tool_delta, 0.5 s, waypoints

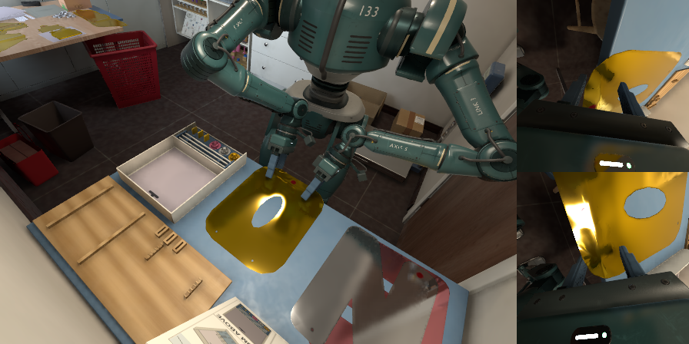R 99 586 535, -21 83 -51, -50 -54 -68, 58. L 203 587 459, -46 82 -33, -50 -55 -67, 58. Base. Camera 1371, 6 74 67, 100 -8 0

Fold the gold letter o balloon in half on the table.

R503511474500500499461 L496513474500500500461
